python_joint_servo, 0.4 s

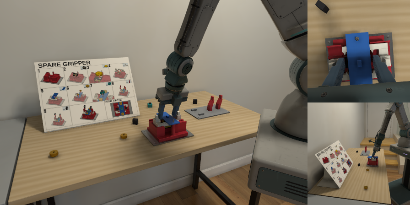R joints -8 29 -5 131 -62 11 100, 493 -17 88, 26 -19 -95, -58 -81 0, 52. Torso joints 552. Base. Camera 172 670 415, 46 -82 -34, -87 -49 1
arm.servo_j([-0.141, 0.514, -0.084, 2.281, -1.085, 0.191, 1.749])
arm.gripper.move(0.052)
torso.move(0.552)
base.move(0.000, 0.000, 0.000)

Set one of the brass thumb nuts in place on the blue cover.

arm.servo_j([0.150, 0.470, 0.266, 2.196, -0.872, 0.286, 1.289])
